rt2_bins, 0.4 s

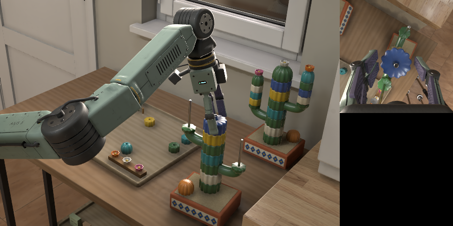R 632 -414 265, 12 -24 -96, -88 -48 1, 69. Base. Camera -208 -955 860, 67 54 -50, 64 -77 3

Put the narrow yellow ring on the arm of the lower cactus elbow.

0 128 137 151 129 129 128 151 128 128 128
